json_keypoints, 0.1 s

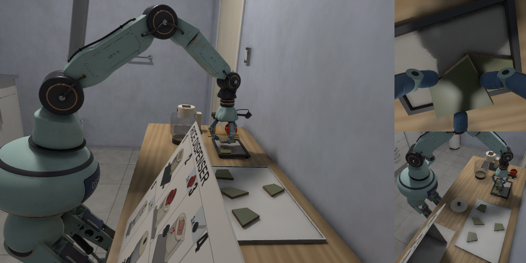R 529 210 49, 5 -1 -100, -70 -72 -3, 54, tips 0 -37 140, 30 17 137, -30 18 136. Base. Camera 322 -802 419, 8 95 -32, 100 -6 7
{"arm": {"points": [523.1, 210.5, 168.5, 555.2, 236.2, 49.7, 503.3, 182.9, 47.5], "thumb": [0.0, -36.8, 140.0], "index": [29.9, 16.7, 136.6], "middle": [-29.7, 17.8, 136.5]}, "base": [0.0, 0.0, 0.000]}

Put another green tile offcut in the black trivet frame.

{"arm": {"points": [526.4, 219.2, 158.6, 549.9, 237.4, 38.6, 506.6, 196.7, 38.6], "thumb": [0.0, -32.7, 139.0], "index": [24.6, 13.8, 135.0], "middle": [-23.8, 13.7, 134.5]}, "base": [-0.1, 0.0, 0.000]}
